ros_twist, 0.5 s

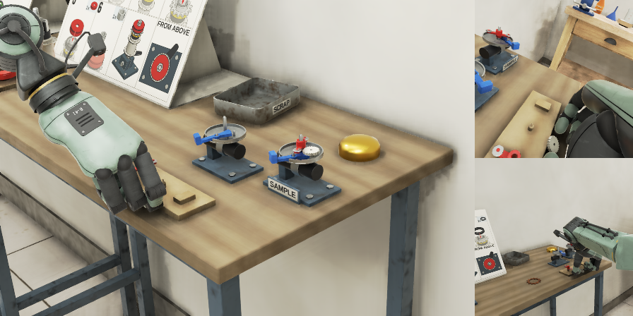R 412 -301 1, 25 -6 -97, -23 -97 1, 17, tips 22 31 128, 23 82 130, 8 52 89, -13 49 79. Camera -194 -957 484, 70 56 -43, 61 -79 -5

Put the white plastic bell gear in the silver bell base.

twist: {linear: {x: 0.004, y: -0.001, z: -0.012}, angular: {x: -0.13, y: 0.02, z: 0.00}}
gripper: {position: 0.017}
thumb: {thumb_x: 0.000, thumb_y: 0.000, thumb_z: 0.000}
index: {index_x: 0.000, index_y: 0.000, index_z: 0.000}
middle: {middle_x: 0.000, middle_y: 0.000, middle_z: 0.000}
ring: {ring_x: 0.000, ring_y: 0.000, ring_z: 0.000}
